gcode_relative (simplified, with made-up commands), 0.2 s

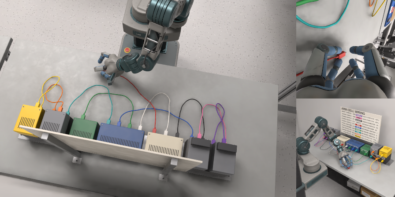R 373 -167 30, -14 -71 -69, -79 -34 51, 39, tips 0 -29 157, 29 0 157, 0 29 157, -28 0 157. Base. Camera 927 152 1248, -33 -5 -94, -17 98 1

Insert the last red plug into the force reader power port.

G91 G1 X0.0 Y0.0 Z0.0 A0.0 B0.0 C0.0 S38.1
M100 (thumb) 0.0 1.4 0.5
M100 (index) -1.7 0.0 0.2
M100 (middle) 0.0 -2.7 0.2
M100 (ring) 1.2 0.0 0.9
